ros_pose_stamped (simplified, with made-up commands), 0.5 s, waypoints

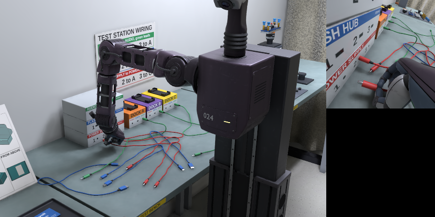R -3 -587 865, 7 -40 -92, -99 8 -10, 0, tips 13 29 91, 16 41 91, 5 38 53, -9 36 47, -19 35 42. Base. Camera 1067 560 1642, -72 -58 -37, -63 78 1
pose: {position: {x: -0.0032, y: -0.5871, z: 0.8652}, orientation: {x: 0.657, y: -0.725, z: 0.173, w: 0.111}}
gripper: {position: 0.0000}
thumb: {thumb_x: 0.0131, thumb_y: 0.0287, thumb_z: 0.0907}
index: {index_x: 0.0165, index_y: 0.0408, index_z: 0.0914}
middle: {middle_x: 0.0053, middle_y: 0.0379, middle_z: 0.0531}
ring: {ring_x: -0.0089, ring_y: 0.0359, ring_z: 0.0470}
little: {little_x: -0.0186, little_y: 0.0349, little_z: 0.0425}
base: {forward: 0.0000, left: 0.0000, turn_left: 0.000}

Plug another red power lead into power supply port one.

pose: {position: {x: -0.0016, y: -0.5986, z: 0.8632}, orientation: {x: 0.658, y: -0.724, z: 0.174, w: 0.112}}
gripper: {position: 0.0008}
thumb: {thumb_x: 0.0154, thumb_y: 0.0405, thumb_z: 0.0848}
index: {index_x: 0.0182, index_y: 0.0318, index_z: 0.0854}
middle: {middle_x: 0.0053, middle_y: 0.0380, middle_z: 0.0531}
ring: {ring_x: -0.0090, ring_y: 0.0360, ring_z: 0.0469}
little: {little_x: -0.0181, little_y: 0.0347, little_z: 0.0438}
base: {forward: -0.0001, left: 0.0000, turn_left: 0.000}
